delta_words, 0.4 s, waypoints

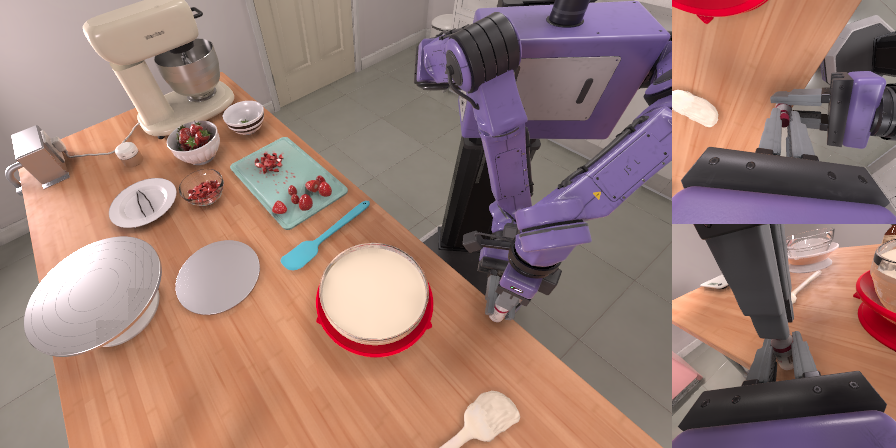R 249 652 287, -30 31 -90, -95 -1 32, 25. L 250 603 290, 0 100 0, 57 0 82, 13. Camera 1593, -8 78 62, 100 10 0

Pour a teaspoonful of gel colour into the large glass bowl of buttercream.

R right 0 tipaway 0 close 7 L up 2 ccw 26 close 13
